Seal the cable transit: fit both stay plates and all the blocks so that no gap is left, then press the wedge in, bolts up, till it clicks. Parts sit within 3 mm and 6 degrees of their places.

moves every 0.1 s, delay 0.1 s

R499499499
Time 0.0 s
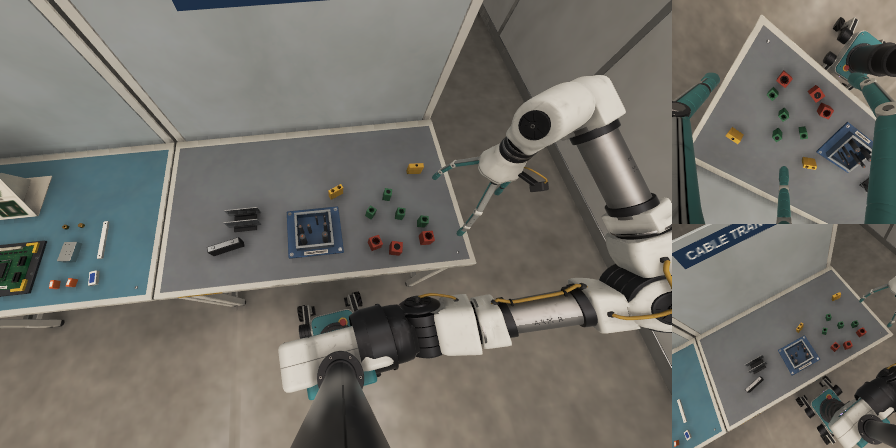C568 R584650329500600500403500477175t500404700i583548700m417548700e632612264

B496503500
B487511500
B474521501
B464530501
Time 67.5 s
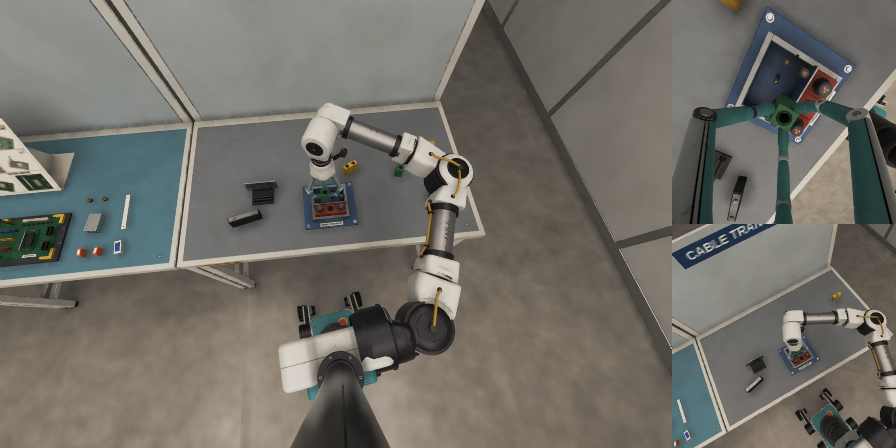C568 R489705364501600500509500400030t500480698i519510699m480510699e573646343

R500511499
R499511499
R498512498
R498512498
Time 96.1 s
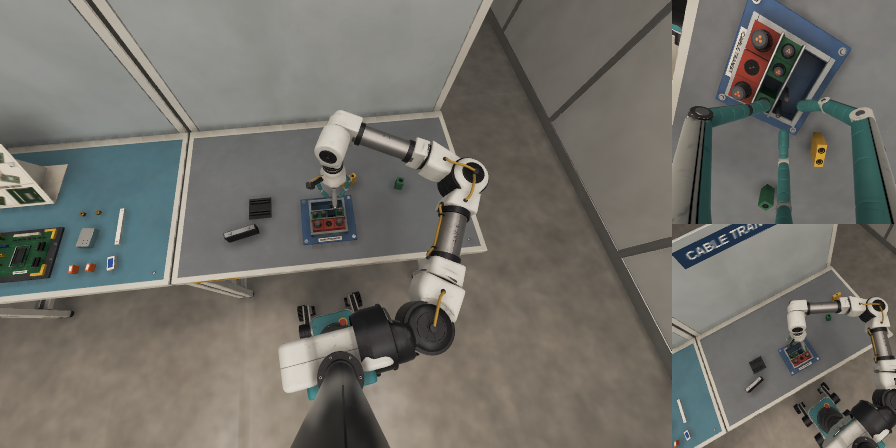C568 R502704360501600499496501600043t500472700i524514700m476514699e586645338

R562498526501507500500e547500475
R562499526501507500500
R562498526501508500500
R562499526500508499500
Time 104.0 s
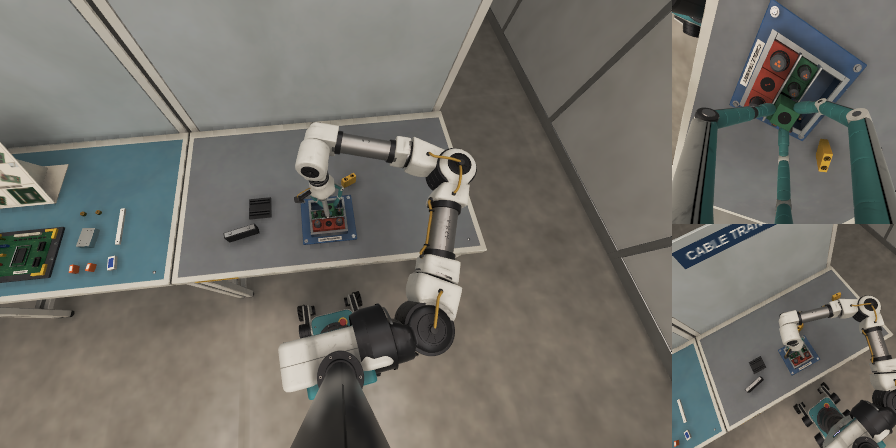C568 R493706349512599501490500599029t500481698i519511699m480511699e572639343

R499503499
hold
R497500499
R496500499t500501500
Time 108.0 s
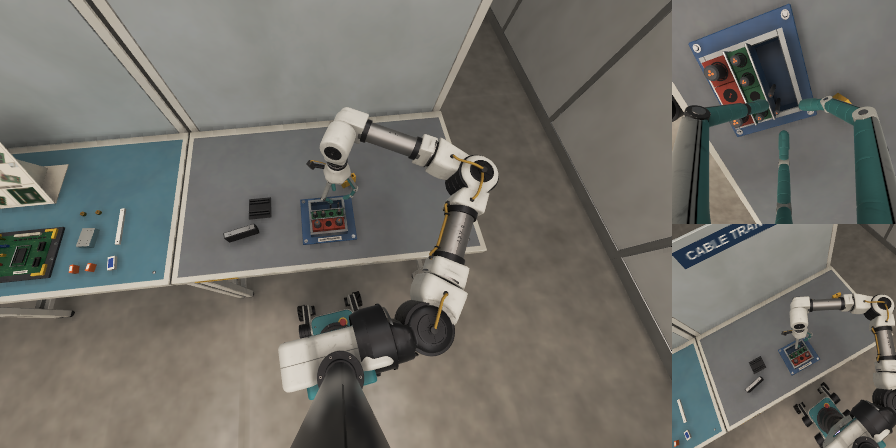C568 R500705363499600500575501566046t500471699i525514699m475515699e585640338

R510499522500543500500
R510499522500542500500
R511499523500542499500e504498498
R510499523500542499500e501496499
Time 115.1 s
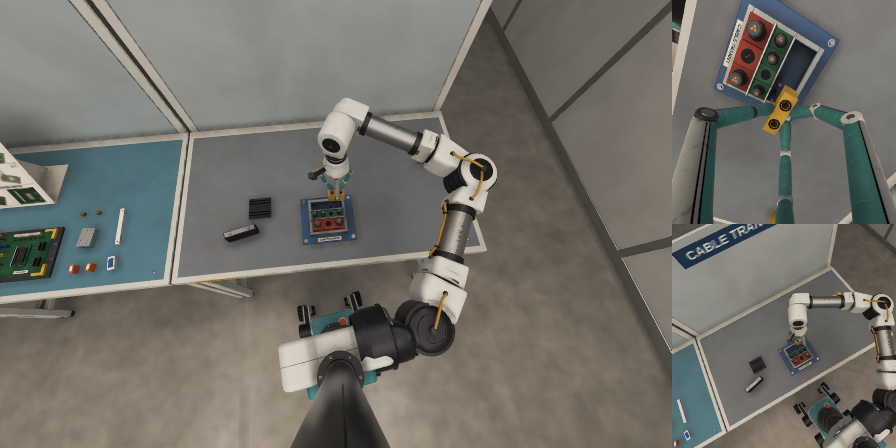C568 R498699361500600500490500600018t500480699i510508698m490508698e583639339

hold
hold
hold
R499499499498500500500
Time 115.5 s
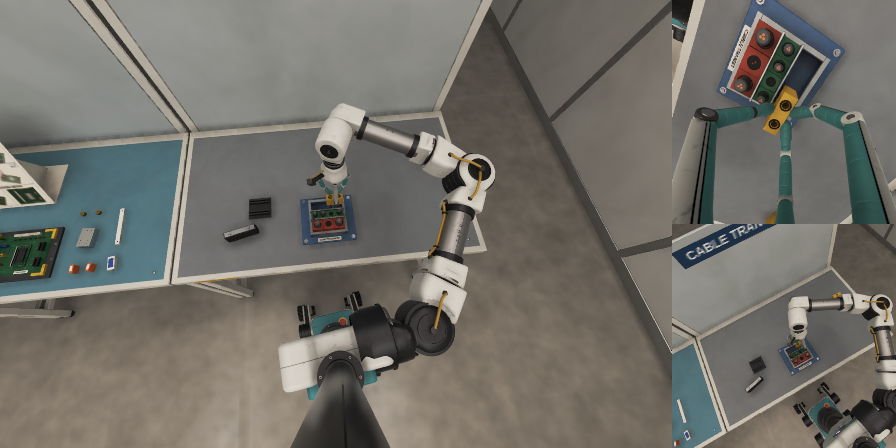C568 R497699359500600500489500599018t500480699i510509698m490509698e583639339

R499501499497501500500
R499504499
R499507499
R499509499
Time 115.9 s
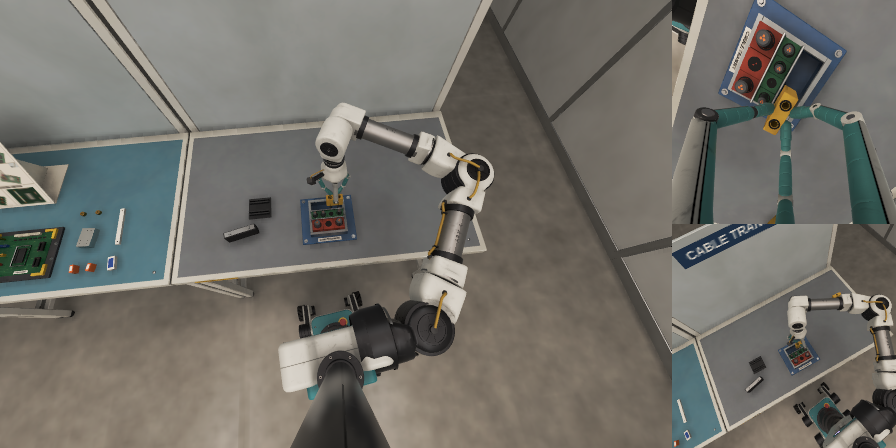C568 R497701359500600497490502599018t500480699i510509698m490509698e582641339

R499511499
R499512499
R499512499
R499511499
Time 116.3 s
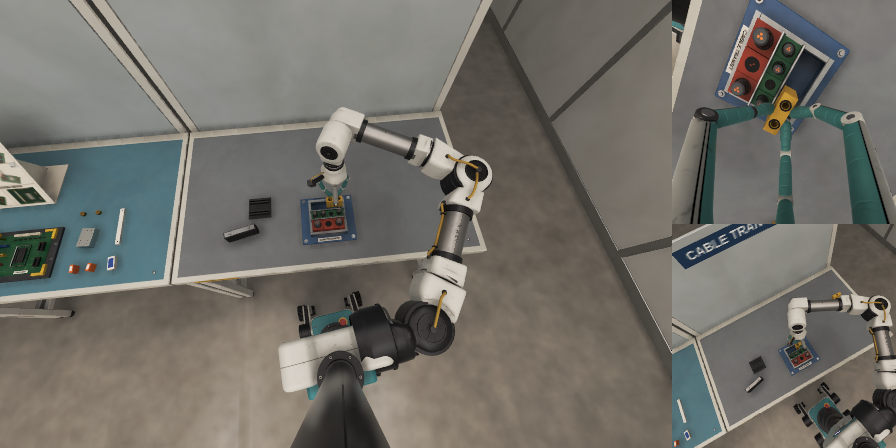C568 R497705359500600497490503599018t500480699i510509698m490509698e582643339

R499511499
R499511499
R499512498
R499512498
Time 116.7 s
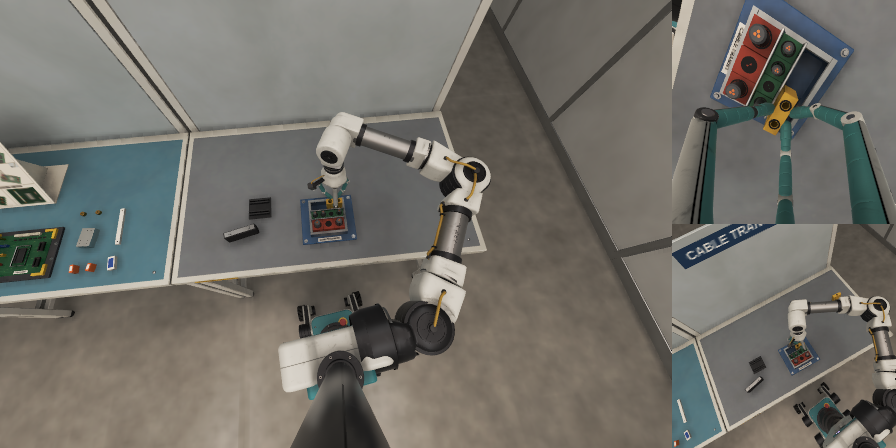C568 R497709359500600497490502599018t500480699i510509698m490509698e583645340

R499512498
R500512499
R500512499e503504499
R500509499
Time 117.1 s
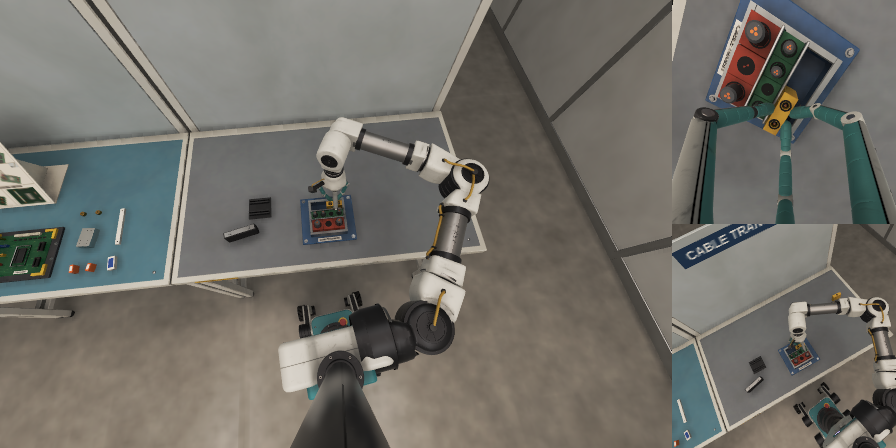C568 R497714359500600497490502599018t500480699i510509698m490509698e583647340

hold
hold
hold
Rt500506499i498497499
R500498499t500502500i499499500m501499500
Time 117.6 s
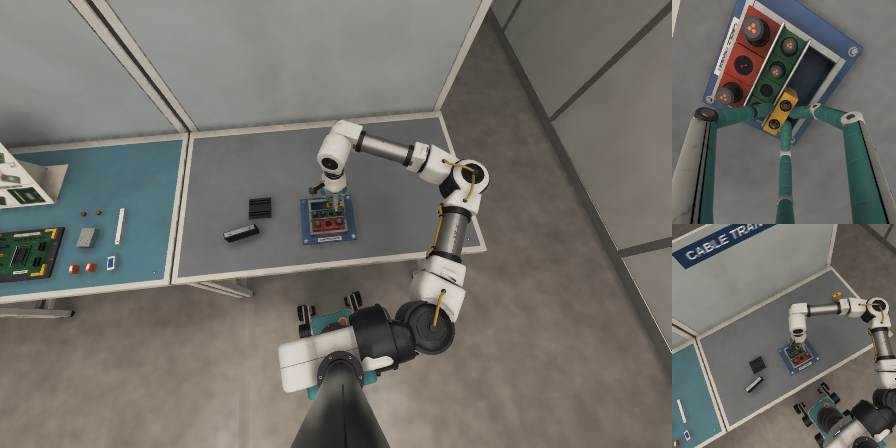C568 R497715359500600498490502599018t500480699i510509698m490509698e583647339

R500497499t500499500i501500500m499500500
R499495498t500499500i502501500m499501500
R499488498t500498500i502501500m498501500
R500480499500501499500t500498500i503501500m497501500
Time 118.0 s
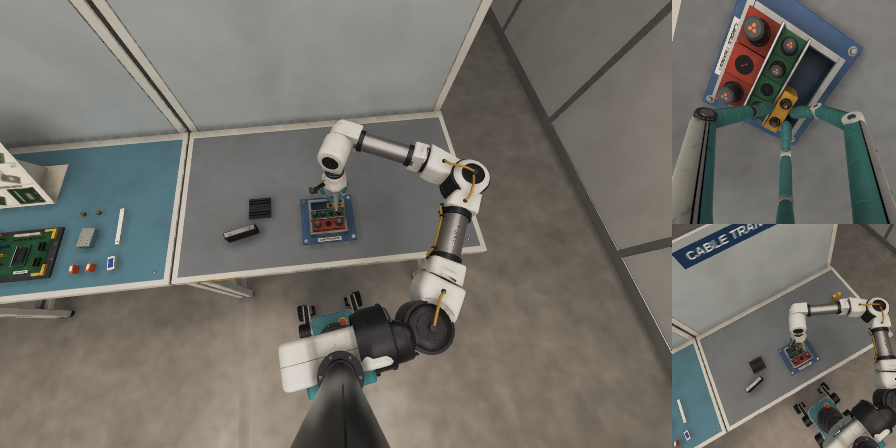C568 R497714359499600497490502599021t500478700i511510698m489510698e583646339

R509473505500511499500t500492500i511505501m488505501
R519472511500524499500i512505501m487505501
R531478518500535499500t500496500i510504501
R540487522500540499500m495501501
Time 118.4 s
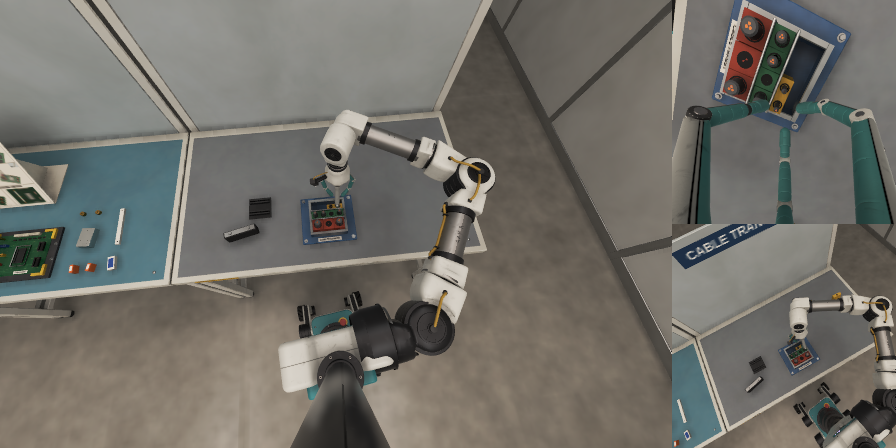C568 R502706362500600497512503599043t500470700i523515699m477514699e587643338

R545494525500542499500i502500501
R546498526501542499500e529499484
R546499526501542498500i501500500e527498484
R546499526501543498500
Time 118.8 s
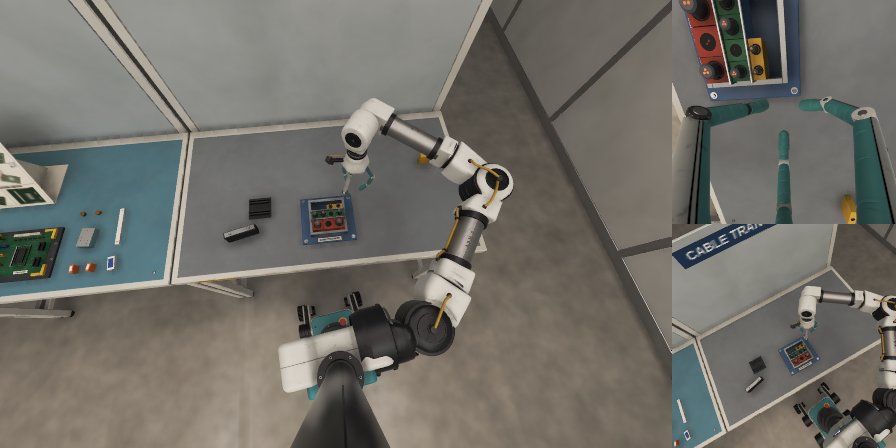C568 R518704371500600498557502582045t500471700i525515700m475514700e596642332

R546498526501543499500
R546498526501543499500
R546498526501542499500
R546499526500542499500
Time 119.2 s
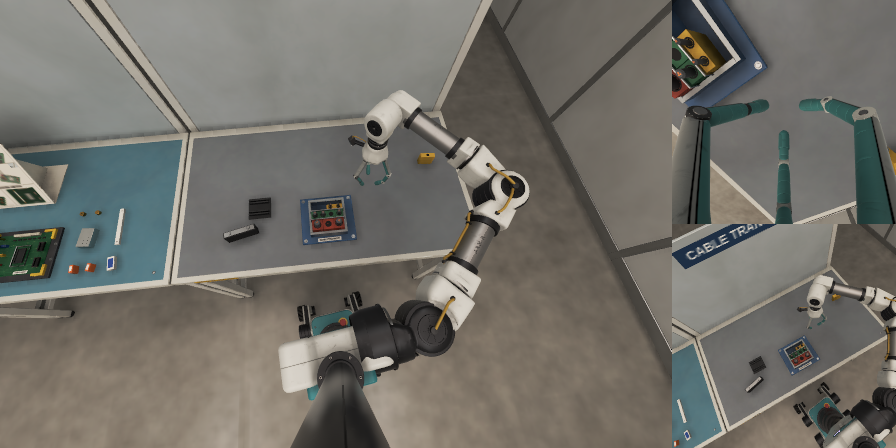C568 R533704380500600498590501544045t500471700i525515699m475514700e603642327

R546499526500543499500
R547499526501543499500
R546498526501543499500
R546498526501542499500e509498492
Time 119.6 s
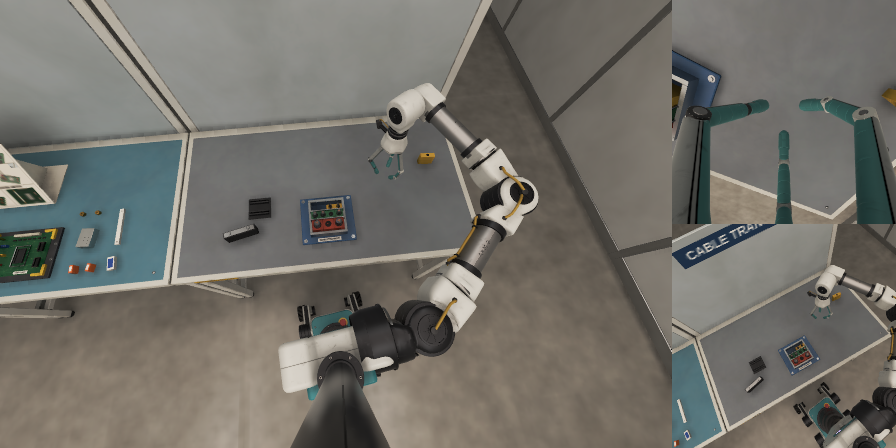C568 R549704389499600498600500495045t500471700i525515699m475514700e608643324

R545498526501542499500
R546498527501543498500
R546499527501543498500
R546499526501543499500
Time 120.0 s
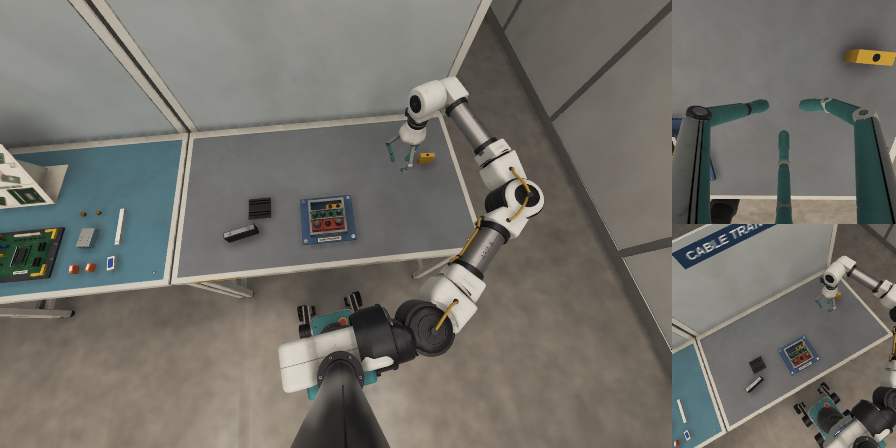C568 R565704399500600499585500448045t500471700i525515699m475514700e609642323

R546499526501542499500
R546499526501542499500
R546502526501542499500
R544507525501542499500
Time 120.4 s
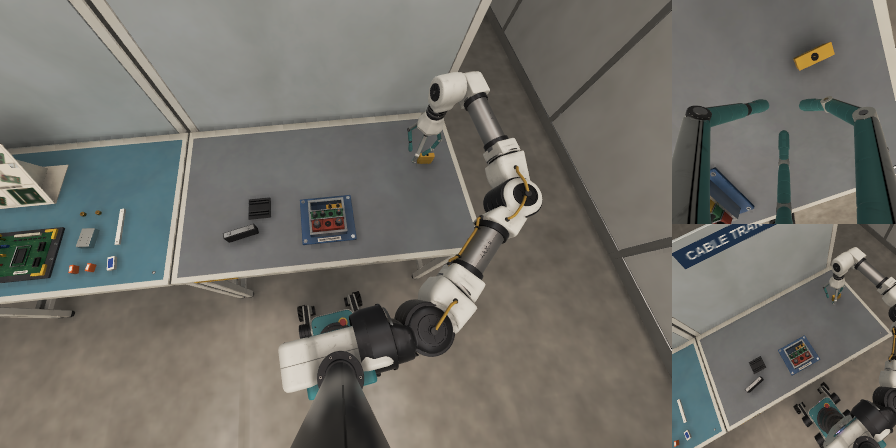C568 R580705408500600499550499414045t500471700i525515699m475514700e607642324

R539514521501540499500
R532520517501536499500
R524522513501527499500
R516520509501517499500
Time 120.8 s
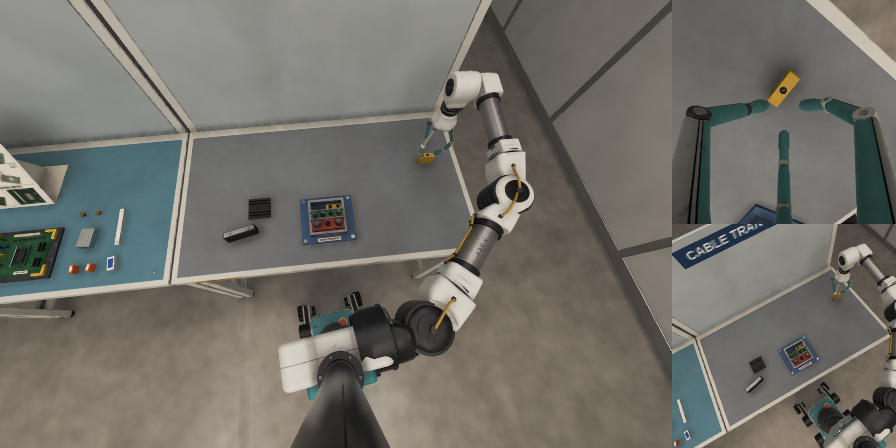C568 R592711415500600499509499400045t500471700i525515699m475514700e604645326

R509513504501509499500
hold
hold
R499499498
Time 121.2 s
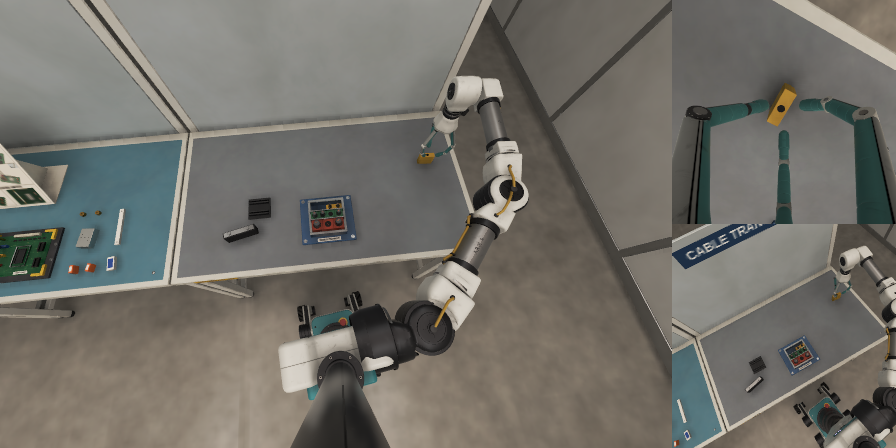C568 R595715417500600500501500400045t500471700i525515699m475514700e603646327

hold
hold
R498505498500499500500
R497511497
R497515498
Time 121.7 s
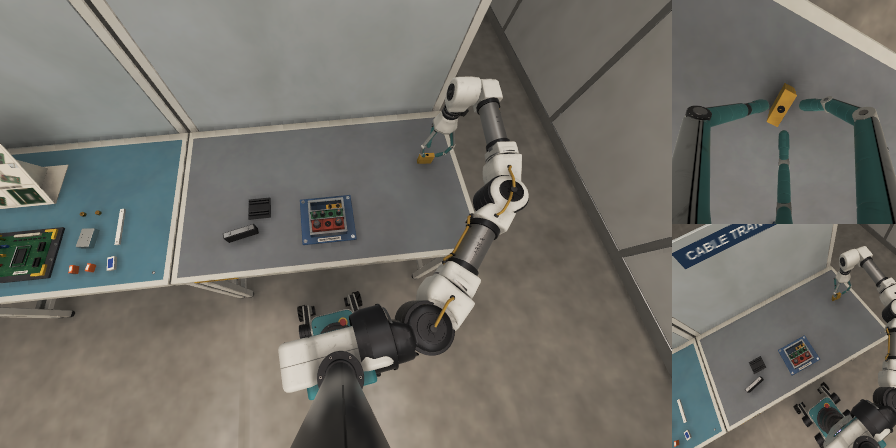C568 R595716417500600500502500400045t500471700i525515699m475514700e604647327

R498515498
R499512498
R499508498
hold
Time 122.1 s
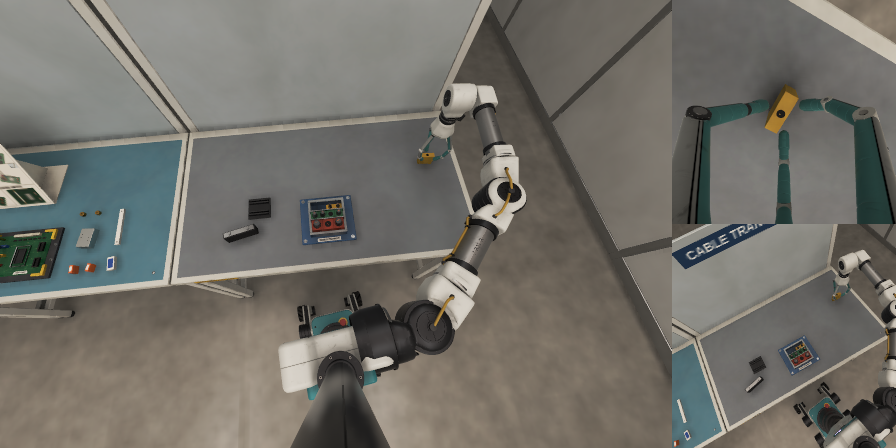C568 R594721416500600500502500400045t500471700i525515699m475514700e604649327

R499500499
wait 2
Rt500506500i496497500m505497500
Rt500511500i491494500m510494500
Rt500512500i490494500m511494500
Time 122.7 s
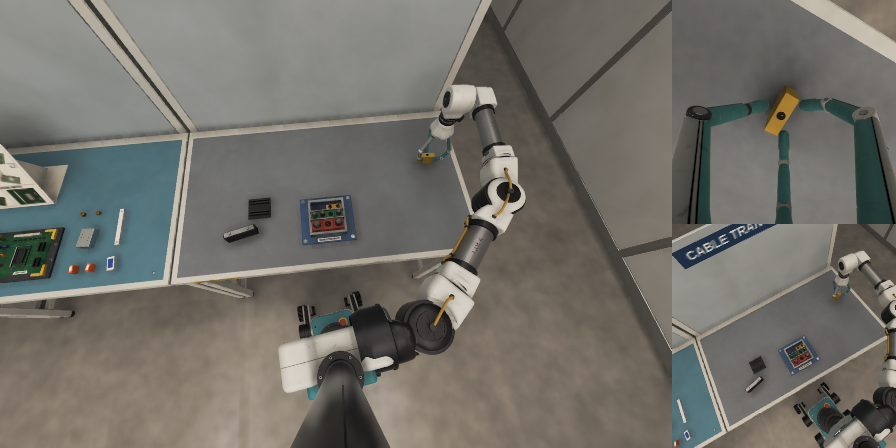C568 R594722417500600500502500400040t500474700i523513699m477513700e604649327

Rt500505500i496498500m505497500
Rt500502499
Rt500506498i495496498m505495498
Rt500508497i493494497m507493496
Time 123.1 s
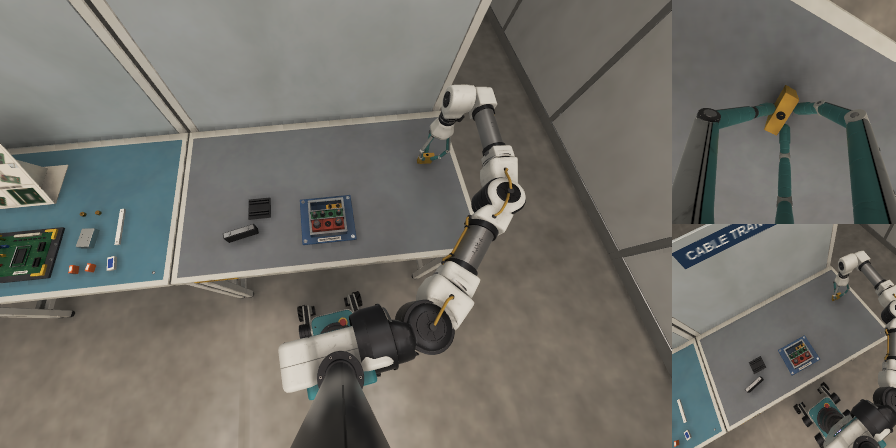C568 R594722417500600500502500400027t500480700i517511699m484511700e604649327

Rt500509498i493494498m508493497
Ri496494499m505494498
R499496498t500508498i498494499m502494499
R499493498i499494499
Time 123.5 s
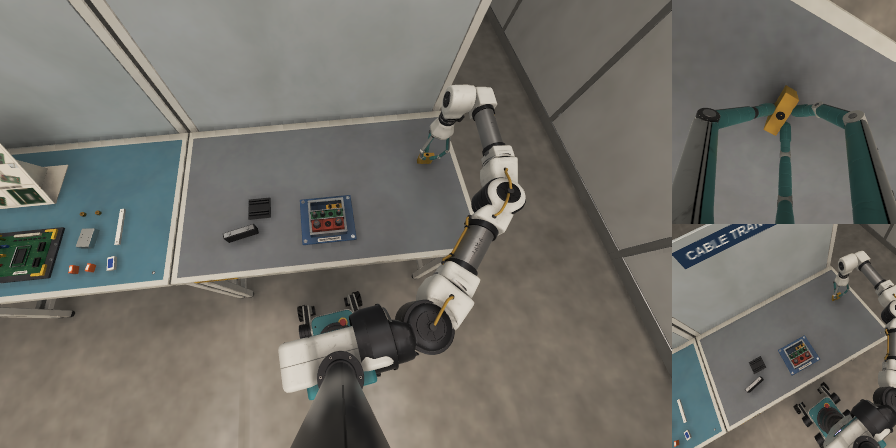C568 R594722417500600500502500400021t500481700i513509699m488509698e604649327

R499488498
R499480498i495496498m505495498
R499470498
R497460497500494500500
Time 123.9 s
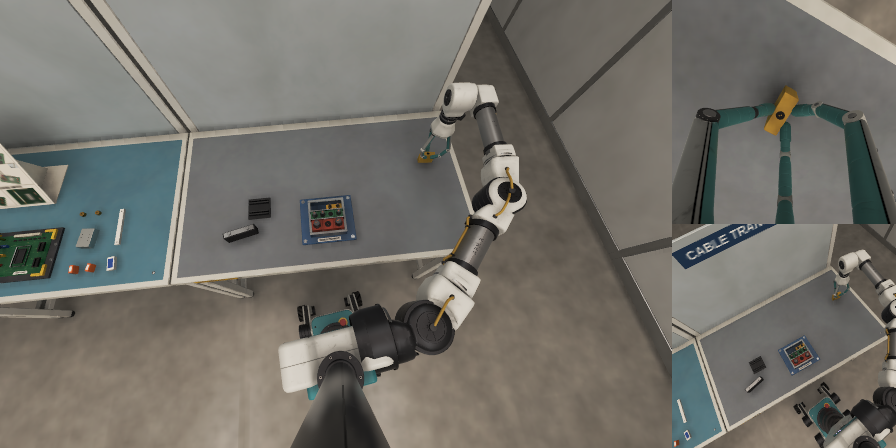C568 R594718417500600500502500400020t500481700i512509698m489509698e604647327

R494452496500485500500i498495499
R485451491500475500500
R473457484500466500500e502481496
R461468478500461500500i497496499e506486493
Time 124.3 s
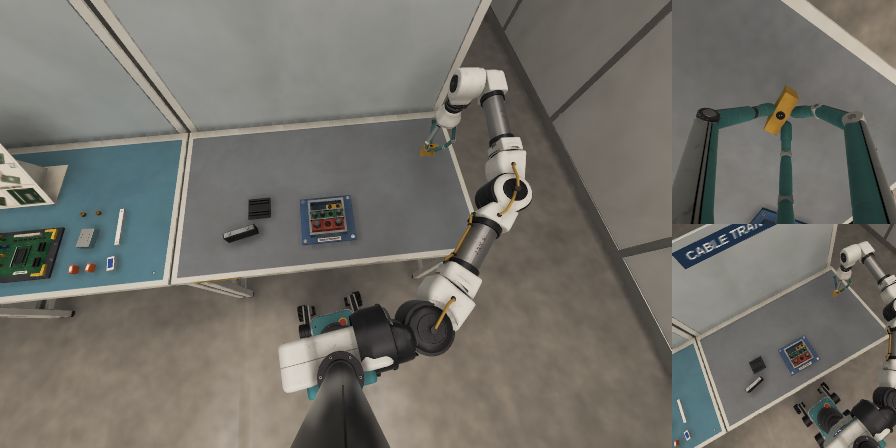C568 R592703415500600500521500402019t500481700i511509698m490509698e604641326

R453480473500459500500e508494493
R449490471499459500500e506501495
R448495471499459500500e504503497
R447497471499458500500e502503498
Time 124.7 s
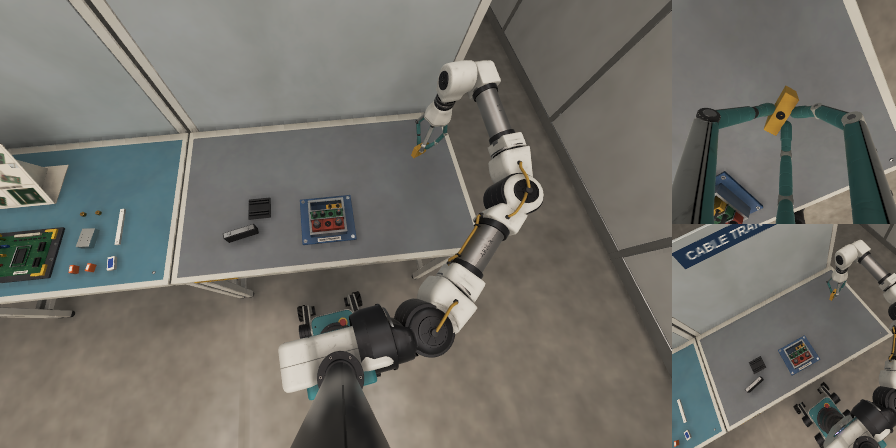C568 R577697407501600500563500422019t500481700i511510698m490509698e607639323

R446497470500458500500e500501500
R446499470499458500500
R447499471499458501500
R447499471499459501500
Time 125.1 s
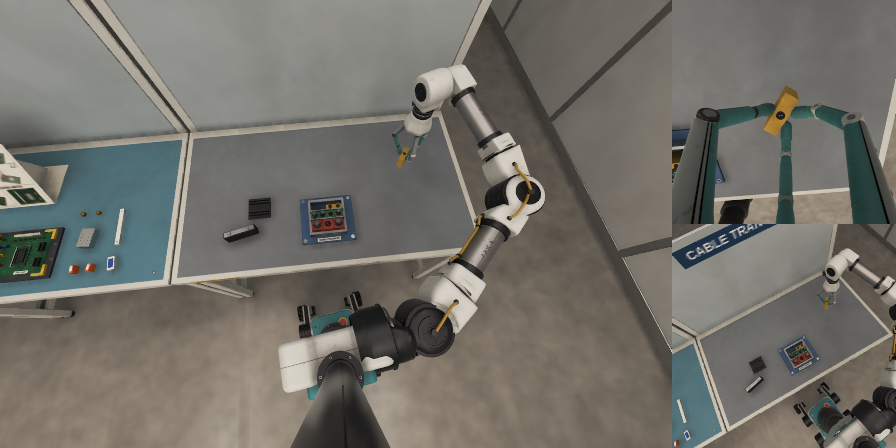C568 R559697398501600500592499462019t500481700i511510698m490509698e606639324

R447498471500459501500
R447498471500459500500
R447498470499458500500
R447499471499458500500
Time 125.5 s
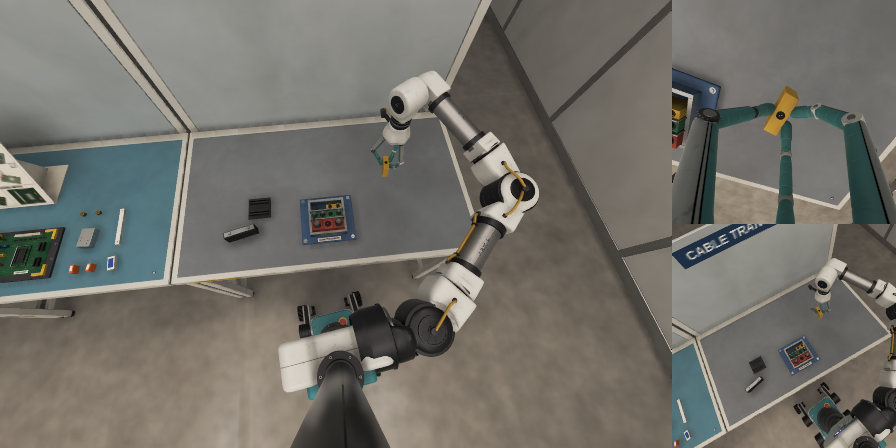C568 R541697389501600501600499509019t500481700i511510698m490509698e603640327

R447499471499458501500e484498511
R447499471500459501500
R447498471500459500500
R447498471500459500500
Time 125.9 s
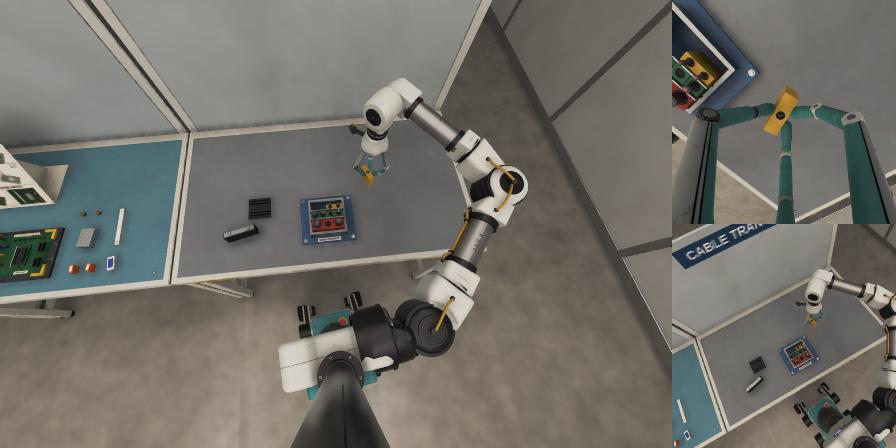C568 R524697379500600500584500555019t500481700i511510698m490509698e596638331

R447498471499458500500
R447499470499458501500
R447499470499459501500
R448499471500460501500
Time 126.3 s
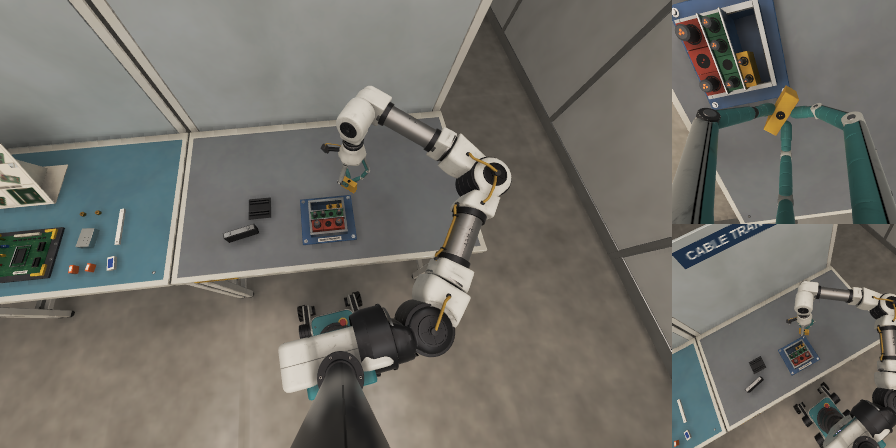C568 R507697370500600500548500588019t500481700i511510698m490509698e586638337

R449499472500461500500
R454501475500464500500e469498511
R460503477500469500500
R468505482500477501500
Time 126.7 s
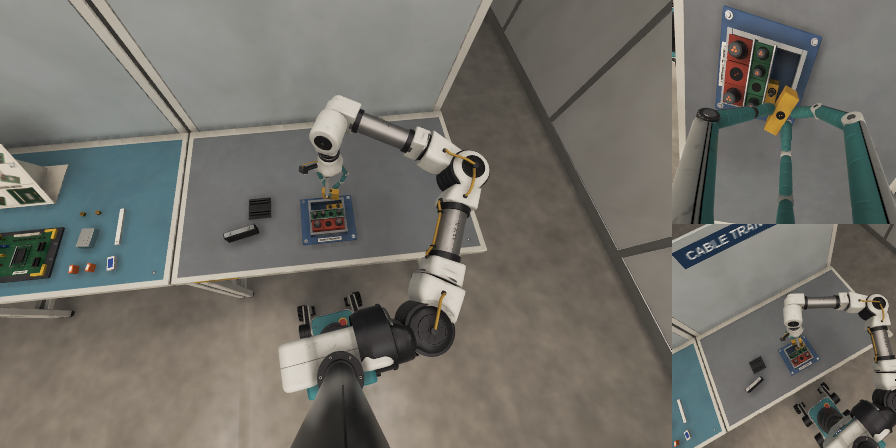C568 R490698361500600500505500600019t500481700i511510698m490509698e574637341

R475507485
R483506490
R491503494500499500500
hold
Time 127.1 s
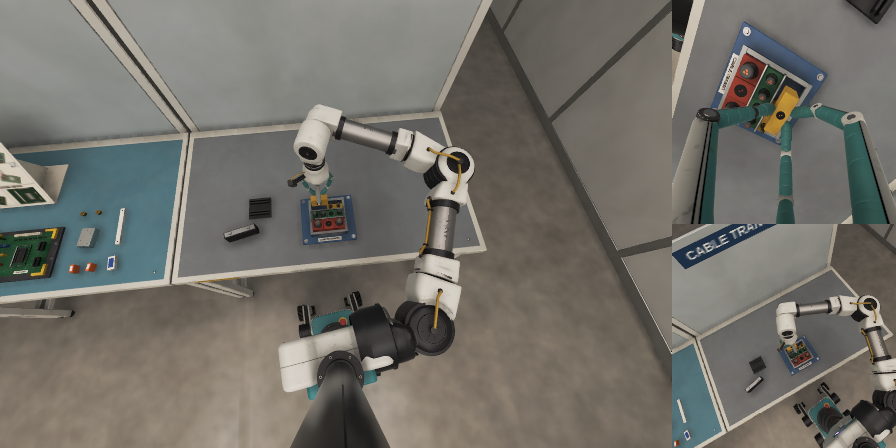C568 R483700357500600500490500599018t500481700i511510698m490509698e569639343

hold
hold
hold
R499504500499500500500
R498509501497500501500
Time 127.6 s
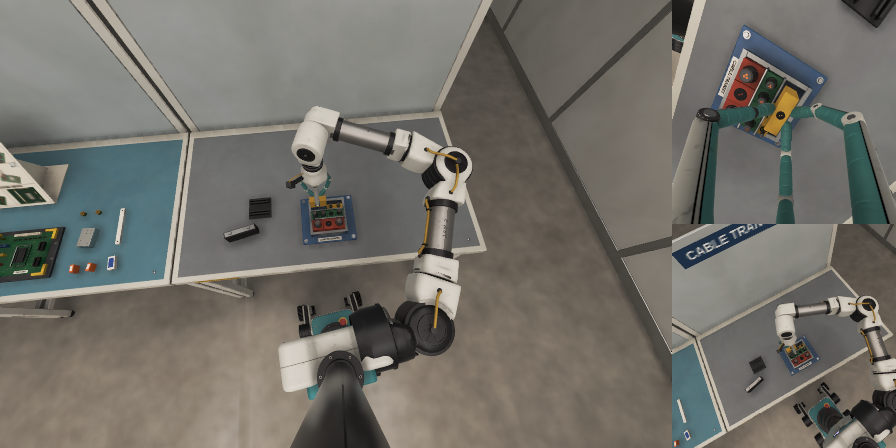C568 R482701357500600500489500599018t500481700i511510698m490509698e569639344

R498513502
R498513501
R499511499
R499510498
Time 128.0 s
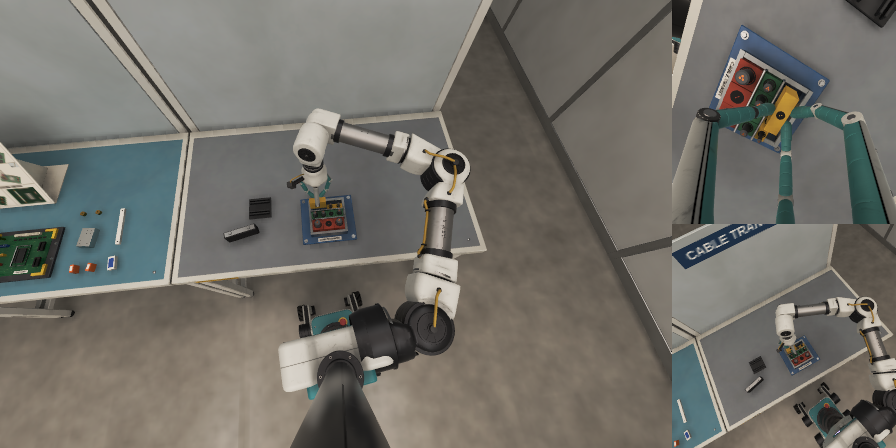C568 R482705358499600497489503599018t500481700i511510698m490509698e569642344

R500509498
R500509498
R501507498
R502506497
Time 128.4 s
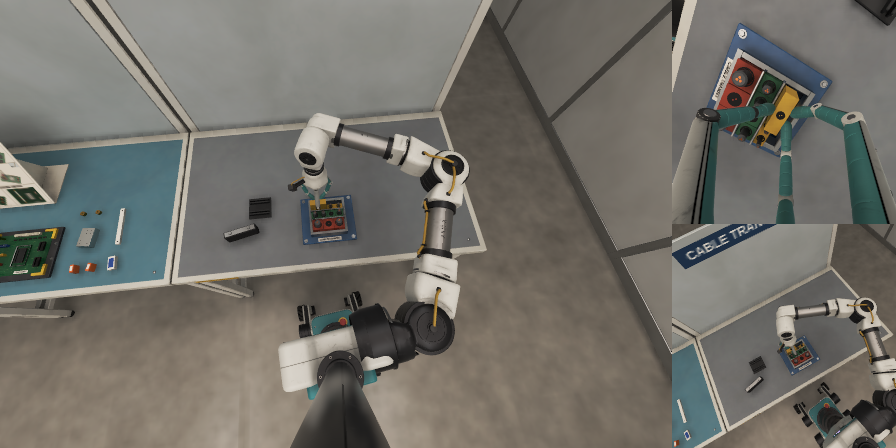C568 R482709357499600497489503599018t500481700i511510698m490509698e570644344

R502504498
R501504498
R499506499
R498508499
